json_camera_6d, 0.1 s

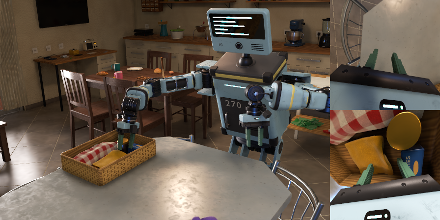R -193 177 1725, -15 98 11, 59 0 81, 66. L 367 135 1455, 4 99 16, -99 6 -12, 39. Base. Camera 1685, -3 -95 -32
{"right": {"position": [-0.193, 0.177, 1.725], "rotation": [-0.792, -0.186, 0.581, 0.592, 0.000, 0.806], "gripper": 0.066}, "left": {"position": [0.367, 0.135, 1.455], "rotation": [0.128, 0.153, -0.980, -0.991, 0.064, -0.119], "gripper": 0.039}, "base": [0.000, 0.000, 0.000]}

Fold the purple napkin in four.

{"right": {"position": [-0.190, 0.146, 1.720], "rotation": [-0.792, -0.185, 0.581, 0.598, -0.046, 0.800], "gripper": 0.066}, "left": {"position": [0.367, 0.135, 1.455], "rotation": [0.128, 0.153, -0.980, -0.991, 0.064, -0.119], "gripper": 0.039}, "base": [0.000, 0.000, 0.000]}
